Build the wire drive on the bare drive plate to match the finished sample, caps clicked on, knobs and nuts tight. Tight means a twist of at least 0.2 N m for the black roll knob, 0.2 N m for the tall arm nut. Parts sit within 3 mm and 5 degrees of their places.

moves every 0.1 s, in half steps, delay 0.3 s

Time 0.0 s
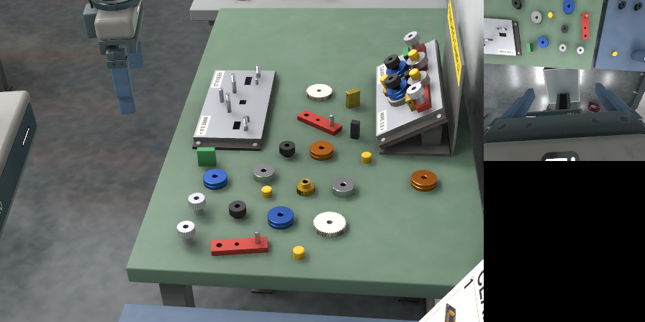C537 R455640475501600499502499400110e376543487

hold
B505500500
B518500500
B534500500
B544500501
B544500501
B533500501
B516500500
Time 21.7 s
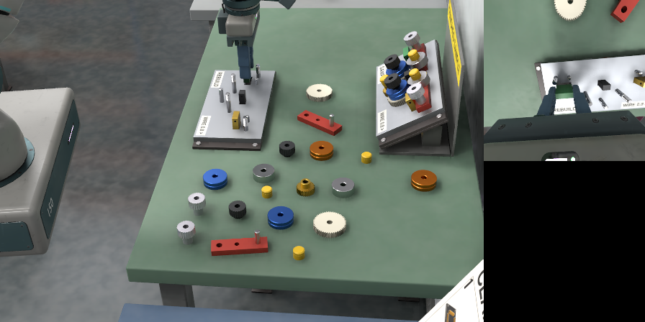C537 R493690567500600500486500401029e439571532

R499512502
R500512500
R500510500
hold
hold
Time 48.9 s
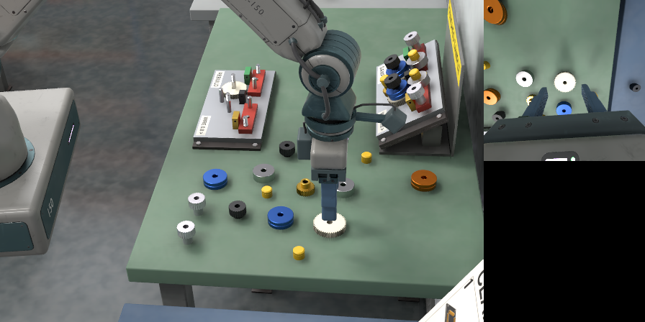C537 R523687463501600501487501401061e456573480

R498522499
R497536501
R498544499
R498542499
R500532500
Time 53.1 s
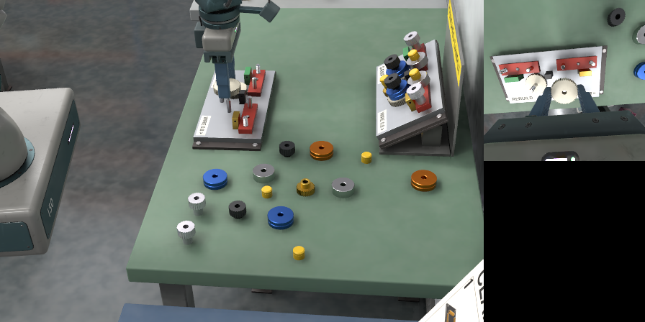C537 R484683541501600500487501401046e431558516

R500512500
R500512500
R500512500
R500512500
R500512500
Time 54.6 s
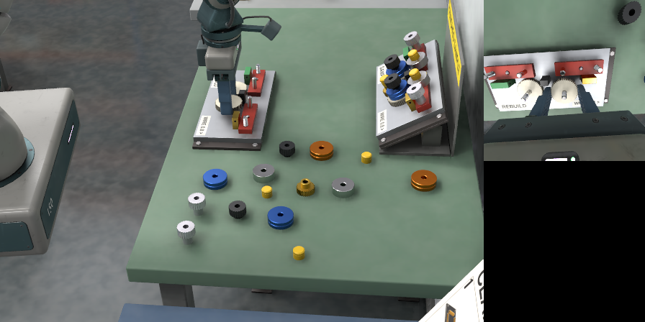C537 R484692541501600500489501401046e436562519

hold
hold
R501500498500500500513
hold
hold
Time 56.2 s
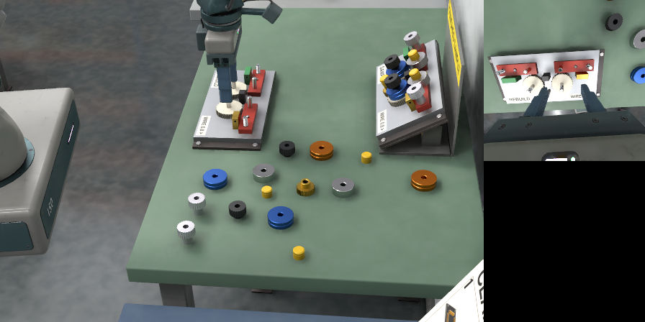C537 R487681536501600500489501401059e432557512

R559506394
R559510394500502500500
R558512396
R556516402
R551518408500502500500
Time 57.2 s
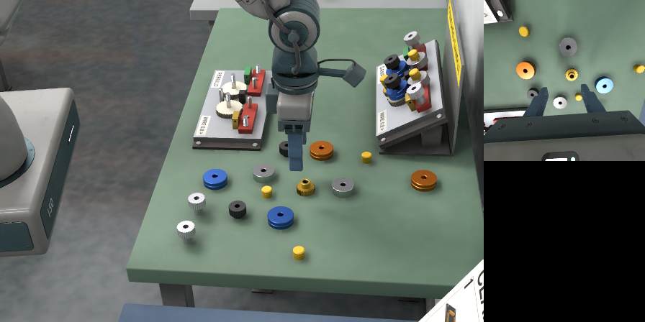C537 R514685487500600501486501401059e450567491

hold
hold
hold
R500514500500500500471
R500528500
R500536500
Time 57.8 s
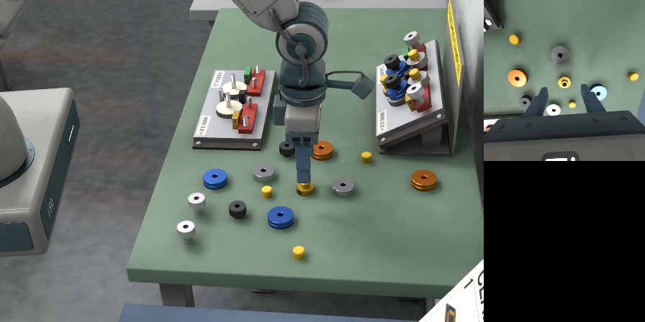C537 R515687485501600500487501401059e451567491

R500534500
R498526499
R498518499
R501508498
hold
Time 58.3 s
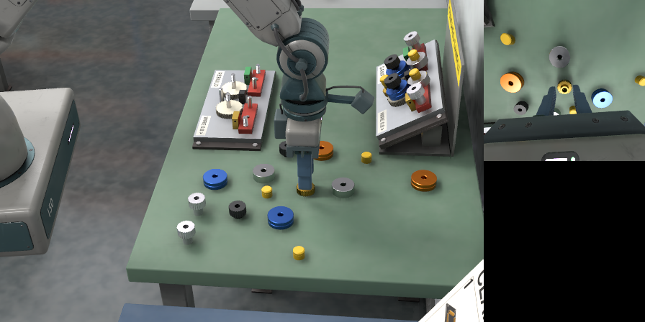C537 R515695485501600500487501401030e455571491

R500500500
hold
R500500500500500500478
R500500500
hold
hold
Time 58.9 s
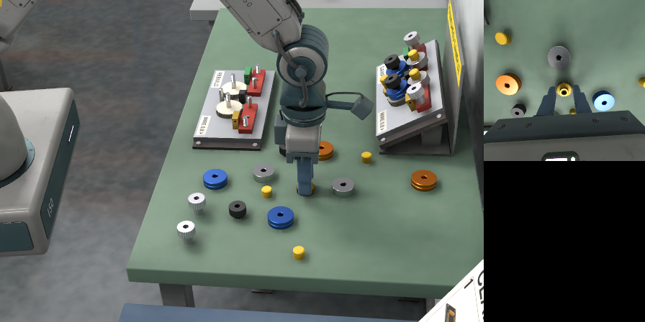C537 R515695485501600500487501401016e455572491

R499496502
R497474507
R491450518
R475436546
R458440574
R448452598e441458552
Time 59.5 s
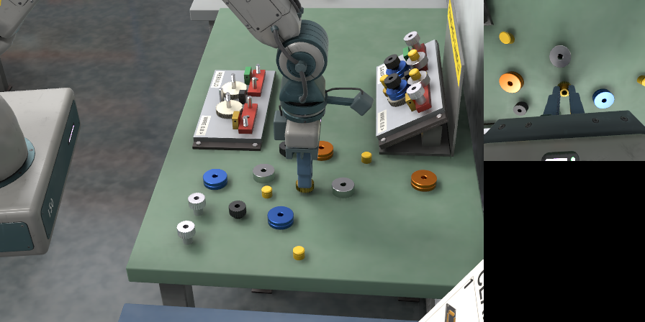C537 R514689487501600501486501401015e452569492

R444464605500500500500
R443474606
R443480606
R442486608
R442490608
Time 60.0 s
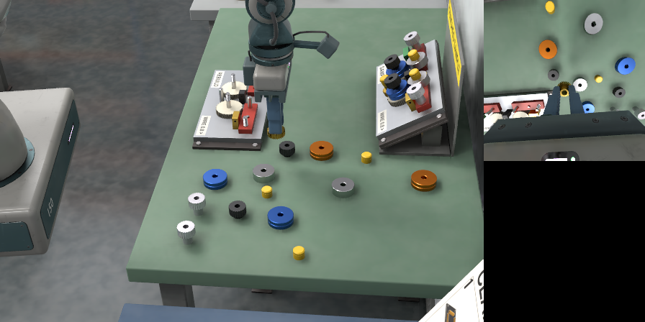C537 R502679510501600500486501401015e438559503

R442494608
R444500605
R450506594500500500500
R458514578
R472524549
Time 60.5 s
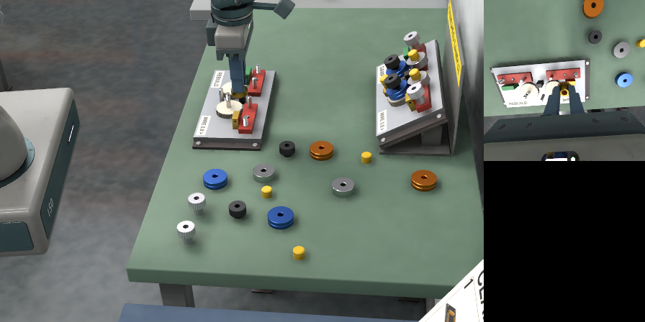C537 R487677538501600500486501401015e429556513

R486530525
R495524507
hold
R501500498
hold
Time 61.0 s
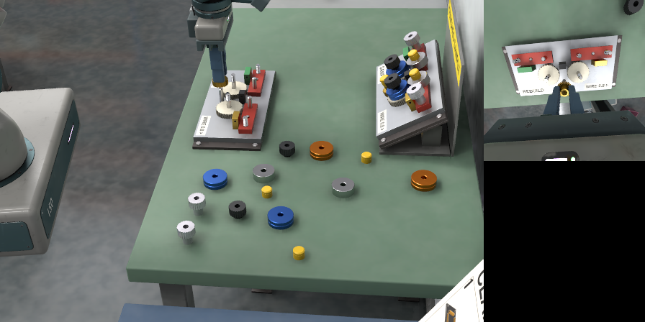C537 R481683550501600500486501401015e429558520

hold
hold
R500502500500504500500
R502504501499514502500
R502508501499516502500
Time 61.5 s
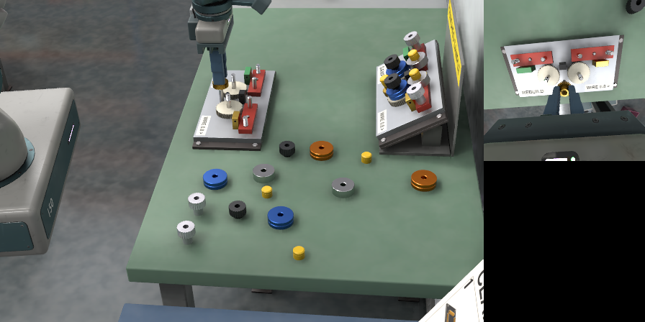C537 R481683549501600501486501401015e429558520

R500510500
R498512499
R500510500
R500512500
R500512500
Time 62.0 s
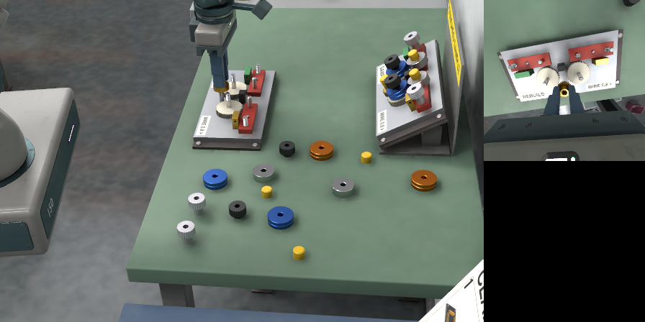C537 R481685549500600500479500402015e430560521

R501512498
R501512498
R500512500
R502512501
R502510501
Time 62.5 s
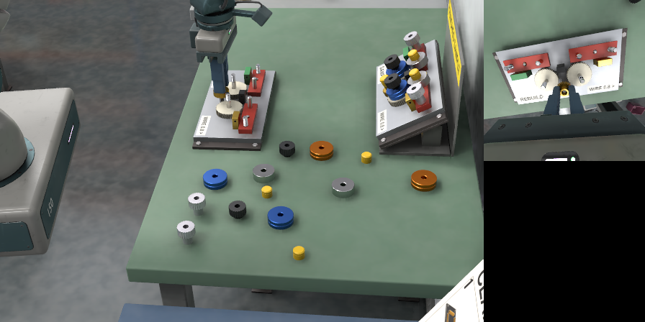C537 R481688549500600500479500402015e432561522

R503510499
R503512499
R501510498
hold
R502502501
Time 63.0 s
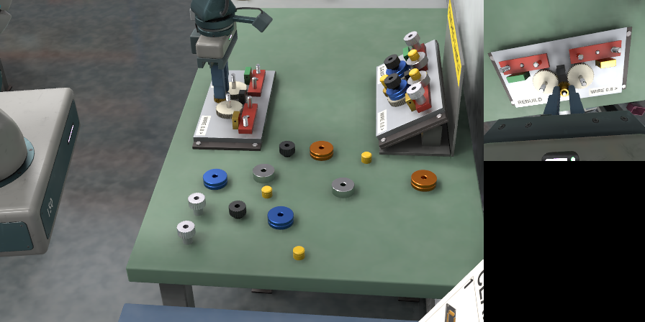C537 R481691549500600500479500402015e433563524

hold
hold
R500500500
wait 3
R500500500500500500539
hold
hold
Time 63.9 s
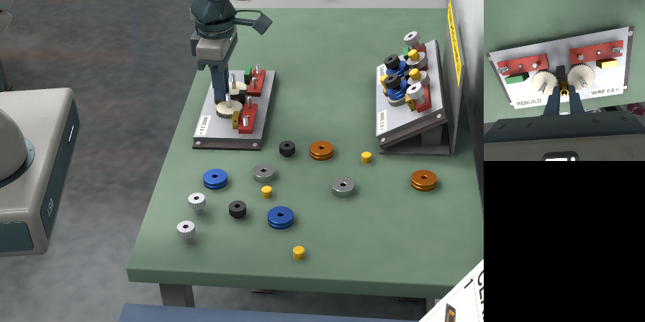C537 R481692549500600500479500402015e434563524

hold
R500490500
R501464498
R502444494
R505444483
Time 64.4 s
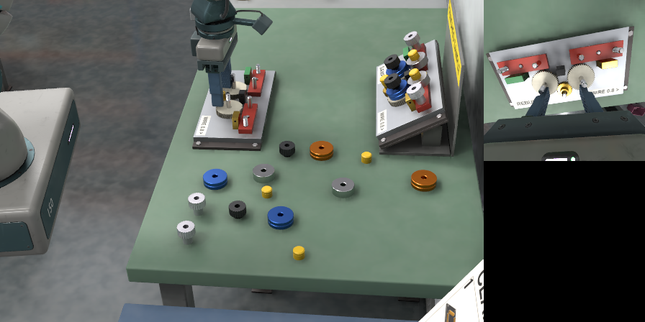C537 R481691549500600500479500402054e433563524

R511458461500498500500
R521474425500496500500
R531486394500496500500
R535496378500494500500
R536500377500494500500
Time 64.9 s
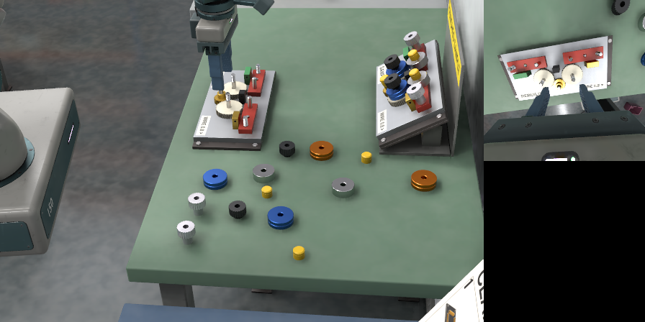C537 R484679538501600500481500402054e428557516

R534504376500494500500
R534506376500494500500
R536508377500492500500
R536510377498492499500
R537512375498494499500
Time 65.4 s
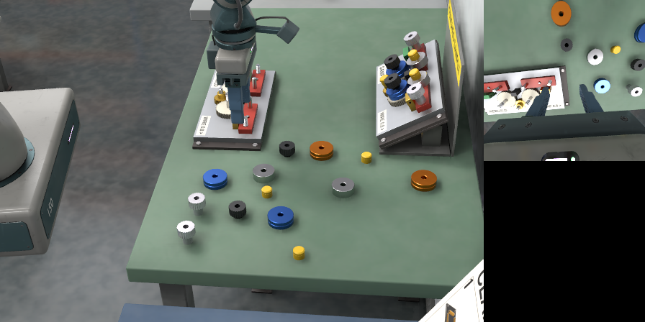C537 R492680510501600501485501401054e433556502

R535516378500494500500
R533518384500494500500
R528520401
R521522426498496499500
R513520456
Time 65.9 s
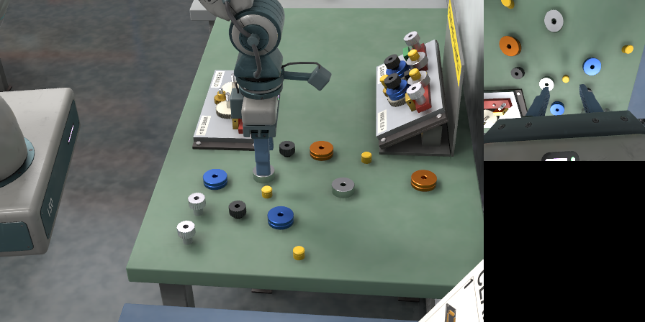C537 R501683478500600501492501400054e442560488

R506512479
hold
hold
hold
R500516500
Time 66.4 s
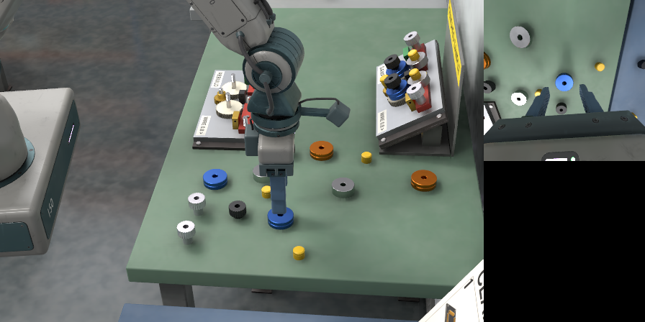C537 R504687467501600500493500400054e446564482

R500532500
R500544500
R500542500
R498534499
R500522500
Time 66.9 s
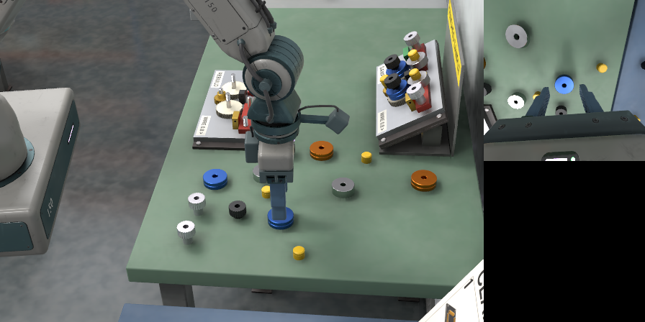C537 R505692467501600500493500400054e449566482

R500512500
hold
hold
hold
R500500500500500500477
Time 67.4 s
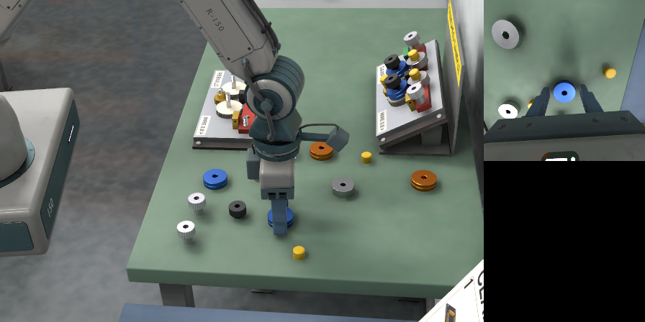C537 R504698467501600500493500400054e452569481

hold
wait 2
R499486504
R497462512
R492442536
R485438571
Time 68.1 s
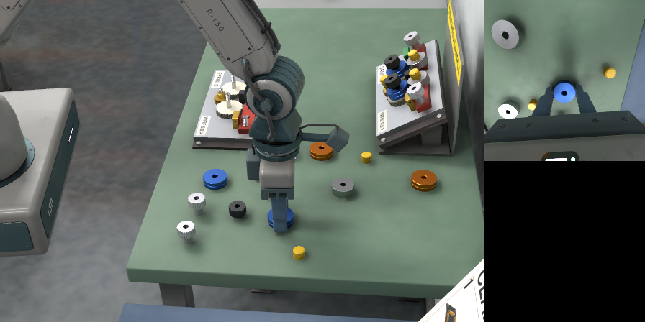C537 R504697468501600500493500400040e452569481

R480446600
R477458613
R477470618
R476478620
R475480622
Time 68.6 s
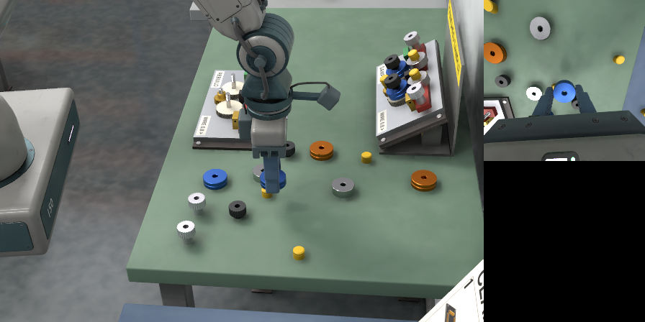C537 R501684486501600500493500400040e441560492

R475484622
R475488622
R475492622
R475494622
R475496622
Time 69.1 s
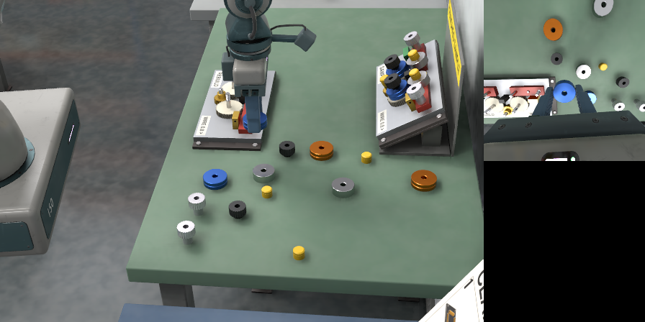C537 R495679517501600500493500400040e434557505

R477500618
R479504612
R482512590
R488520562
R493518534
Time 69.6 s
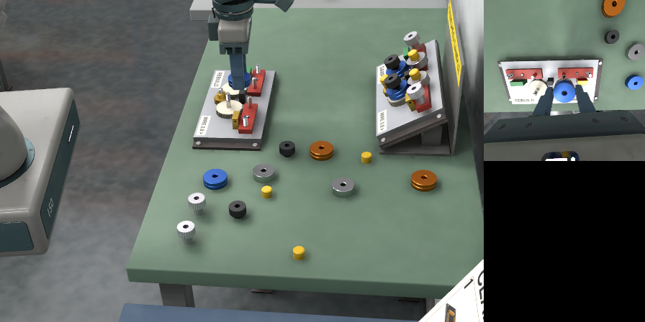C537 R489679545501600500493500400040e431559518

hold
R499500502
hold
hold
R500502500
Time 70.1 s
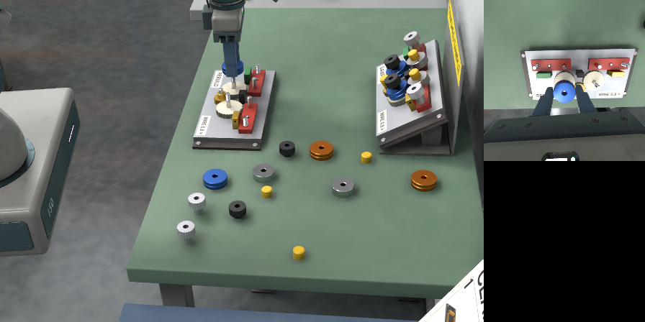C537 R487682557501600500493500400040e432562523

R499504497
R499506497
R499508497
R500510500
R500512500
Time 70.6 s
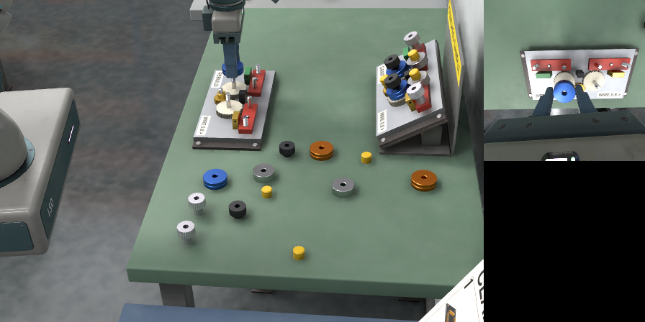C537 R487683557501600500493500400040e433562523

R500512500
R500510500
R500510500
R500510500
R501512498
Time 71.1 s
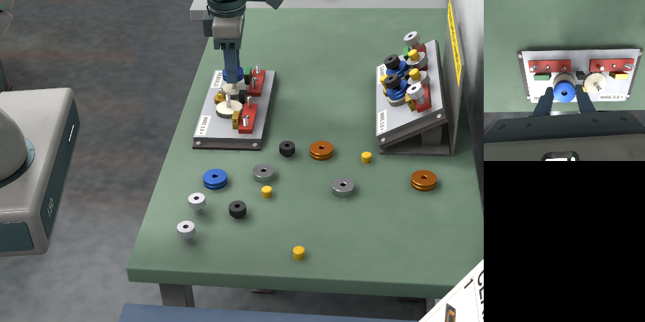C537 R487686557501600500493500400040e434564524

R501512498
R500512500
R500510500
R500510500
R500510500
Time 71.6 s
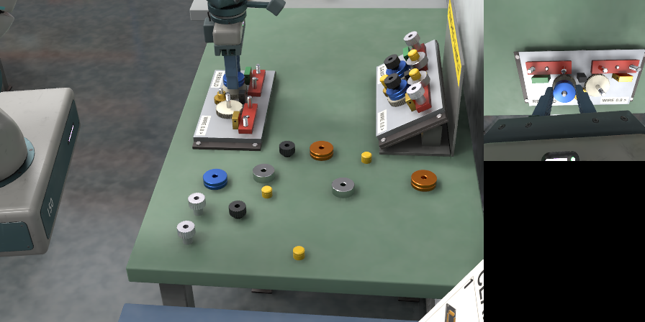C537 R487689557501600500493500400040e436565525

hold
hold
hold
R501500498498500499510
R501500498498500499508
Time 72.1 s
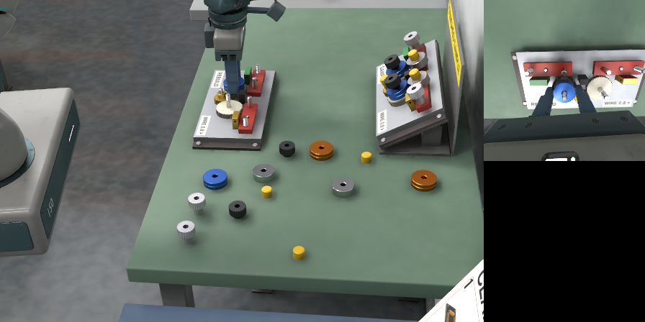C537 R487691557501600500493500400040e437566526

R498500499500500500500
hold
R500496500
R500472500
R499446497
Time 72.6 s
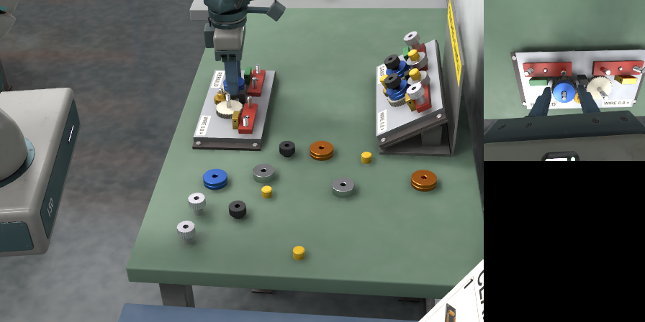C537 R487691557501600500493500400048e437566526

R497440480
R494456455500502500500
R492476417500506500500
R487488387500508500500
R483498369500508500500
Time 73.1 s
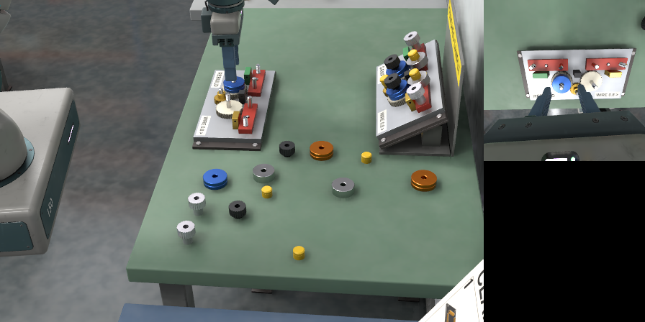C537 R486680551501600500492500400048e431560521

R482504366500508500500
R482510366500510500500
R484514367500510500500
R484518373500508500500
R486520385500506500500
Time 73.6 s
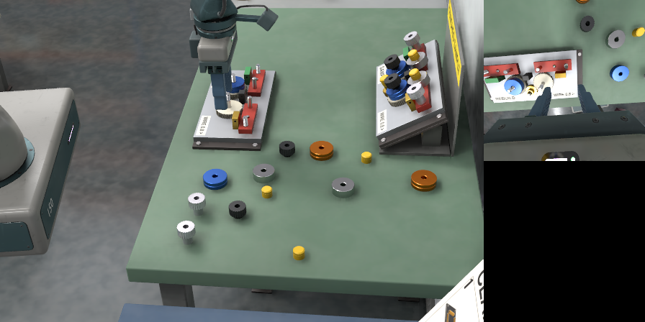C537 R482680521502600500485501401048e427554506

R490524412499506502500
R494524439
R497518471
R498506488
hold
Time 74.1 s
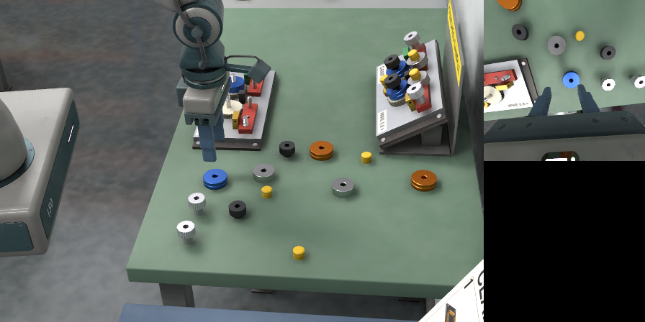C537 R479686494501600501480501402048e430554495

hold
R500516500500500500506
R500534500
R500546500
R500544500
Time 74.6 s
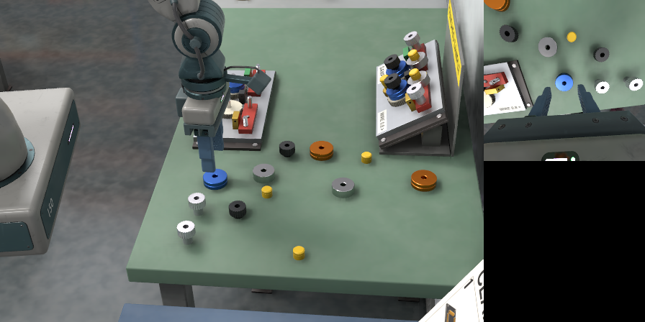C537 R479689493501600500480501402054e432554495

R498534499
R500522500
R500510500
hold
hold
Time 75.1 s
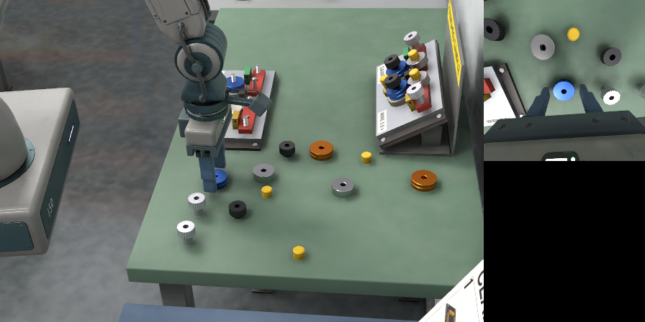C537 R479697494501600500480501402054e440559495

hold
R500500500500502500477
hold
hold
hold
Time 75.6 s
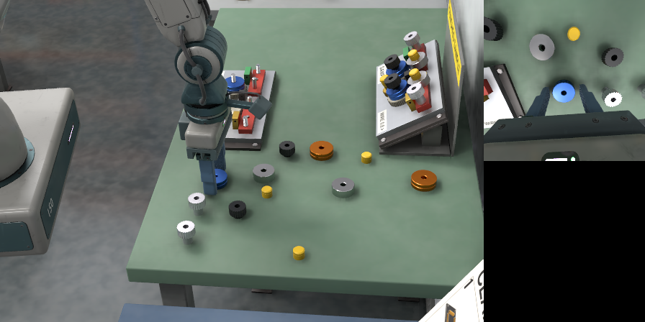C537 R479698494501600500480501402043e440559495

R501486503
R502462507
R503438525
R506428556
R511434586
R513450604
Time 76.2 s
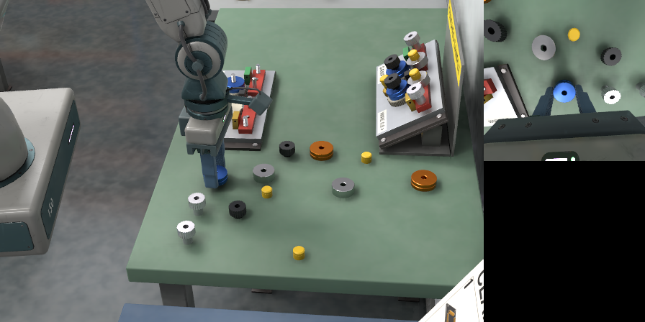C537 R479693495501600500479501402039e435556496

R513464613
R512476617
R513488613e500512554
R513500604
R512510584
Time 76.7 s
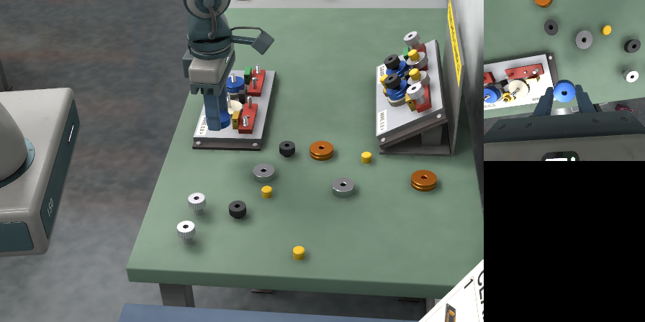C537 R482679518501600500479500402039e426553506

R506520556
R503520529
hold
hold
hold
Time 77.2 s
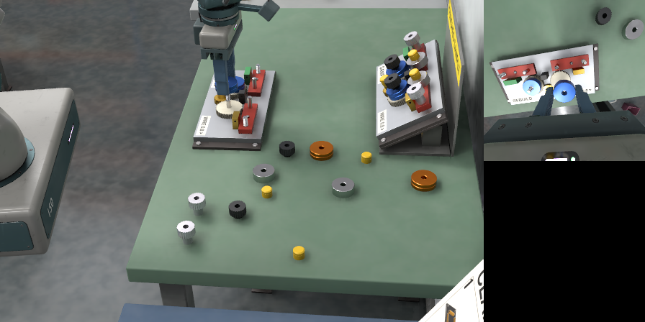C537 R484682540501600500479500402039e429558517

hold
R500502500
R500504500
R500506500
R500508500
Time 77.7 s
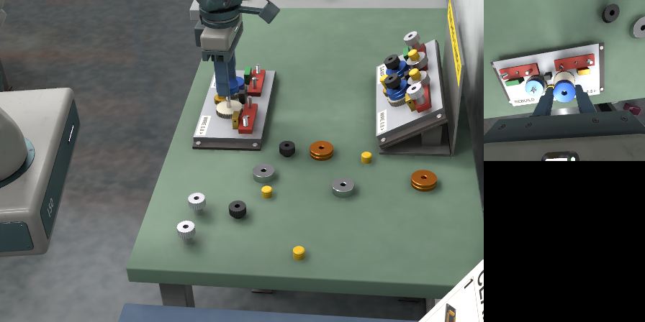C537 R484682541501600501479501402039e430558517

R501510498
R501512498
R500512500
R500512500
R500510500
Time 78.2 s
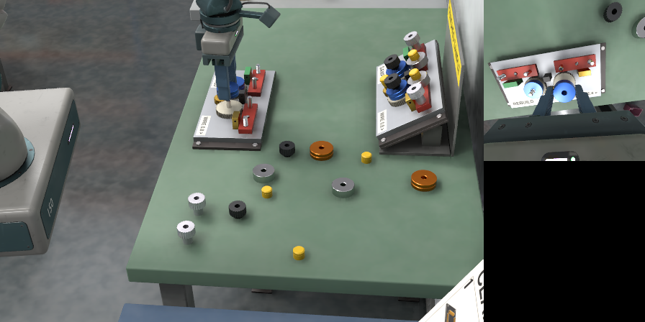C537 R484685540501600501479501402039e431559518

R501510498
R501510498
R500512500
R500512500
R501512498
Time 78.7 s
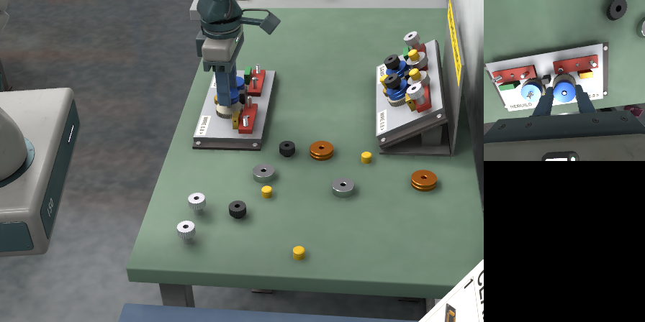C537 R484688541501600501479501402039e433560519

R501512498
R500510500
hold
R501502498
hold
